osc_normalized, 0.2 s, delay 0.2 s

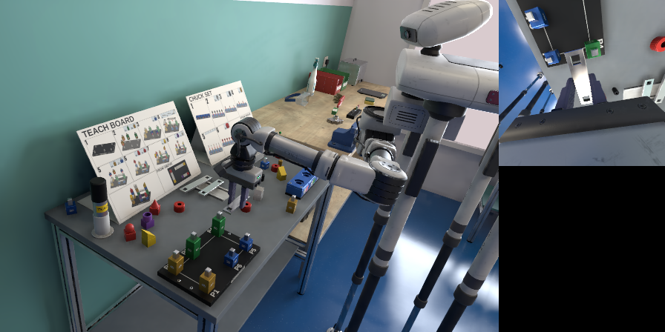R 577 356 1010, 1 -1 -100, 99 -16 1, 27. Base. Camera 304 1162 1579, 26 -85 -47, -93 -35 12

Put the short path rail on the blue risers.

[-0.101, 0.161, -0.138, 0.000, 0.000, 0.000, 1.00, 0.000, 0.000, 0.000]
